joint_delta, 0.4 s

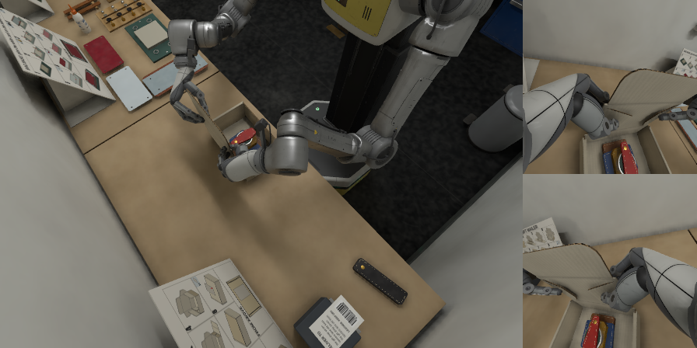R joints 29 27 -23 116 46 -72 74, 639 -67 973, -9 79 -61, 98 -5 -21, 2, tips 16 34 133, 28 51 134, 6 54 135, -11 60 130. L joints 29 15 -9 111 48 -84 56, 647 75 971, -17 -78 -60, -98 5 21, 3, tips 16 -33 133, 26 -50 134, 6 -53 134, -11 -64 130. Torso joints 740. Base. Camera 774 445 1654, -21 -34 -91, -78 62 -5

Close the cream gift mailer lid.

R473497495526463532482498t498528489i493489494m499491494r500499500 L473496496531481531478497t497472490i494514494m499510496r500503500 B500500500
